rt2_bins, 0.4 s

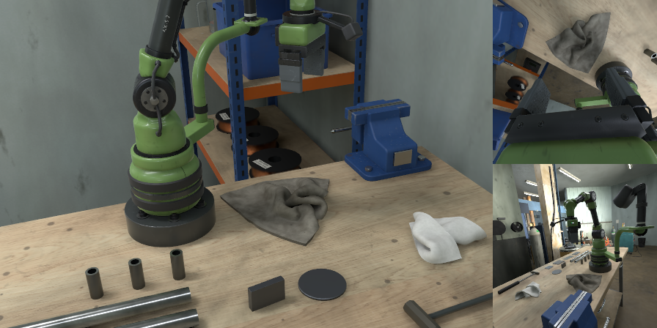R 221 160 280, 0 0 -100, 0 -100 0, 94. Camera 611 -764 602, -44 78 -45, 88 47 -5

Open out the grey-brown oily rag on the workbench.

0 134 125 104 128 128 146 59
